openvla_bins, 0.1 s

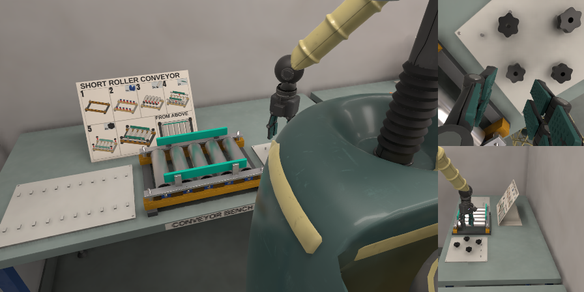R 212 -39 1003, 1 82 57, 80 33 -49, 48. Base. Camera 659, -2 -83 -56

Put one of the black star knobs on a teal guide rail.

131 139 135 128 125 126 109 128 128 128
